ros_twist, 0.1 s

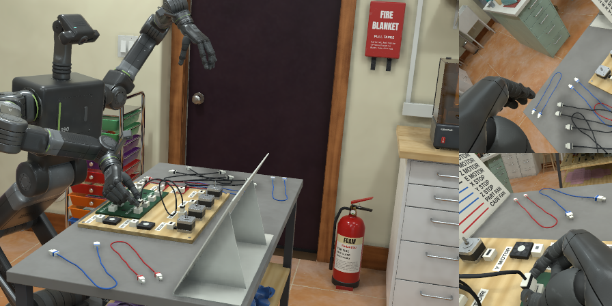R 577 -184 911, 73 24 -64, 35 -94 5, 6, tips 15 32 124, 16 61 125, 7 44 63, -10 43 56, -22 41 51. L 405 268 1261, 0 0 -100, -100 0 0, 96, tips 15 12 123, 21 -106 124, 4 -106 125, -13 -107 122, -28 -104 102. Base. Camera 1737 -1403 1498, -55 80 -25, 81 58 5

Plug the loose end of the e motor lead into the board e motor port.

right_twist: {linear: {x: -0.012, y: 0.000, z: -0.003}, angular: {x: -0.06, y: 0.19, z: -0.09}}
right_gripper: {position: 0.000}
right_thumb: {thumb_x: 0.000, thumb_y: 0.000, thumb_z: 0.000}
right_index: {index_x: -0.001, index_y: 0.016, index_z: -0.001}
right_middle: {middle_x: 0.000, middle_y: 0.000, middle_z: 0.000}
right_ring: {ring_x: 0.000, ring_y: 0.000, ring_z: 0.000}
right_little: {little_x: 0.000, little_y: 0.000, little_z: 0.000}
left_twist: {linear: {x: 0.000, y: 0.000, z: 0.000}, angular: {x: 0.00, y: 0.00, z: 0.00}}
left_gripper: {position: 0.096}
left_thumb: {thumb_x: 0.000, thumb_y: 0.000, thumb_z: 0.000}
left_index: {index_x: 0.000, index_y: 0.000, index_z: 0.000}
left_middle: {middle_x: 0.000, middle_y: 0.000, middle_z: 0.000}
left_ring: {ring_x: 0.000, ring_y: 0.000, ring_z: 0.000}
left_little: {little_x: 0.000, little_y: 0.000, little_z: 0.000}
cmd_vel: {linear: {x: 0.000, y: 0.000}, angular: {z: 0.00}}
